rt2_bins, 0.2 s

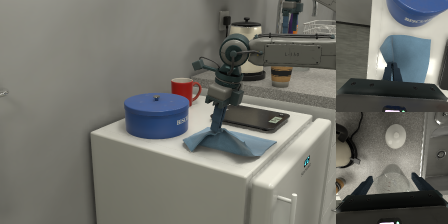R 723 -239 235, 0 0 -100, 0 -100 0, 110. L 610 640 71, 21 1 -98, 3 -100 0, 4. Camera 160 1497 425, 55 -78 -31, -82 -58 -1

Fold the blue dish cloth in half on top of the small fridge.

0 128 128 128 128 128 128 0 129 104 127 128 128 128 241
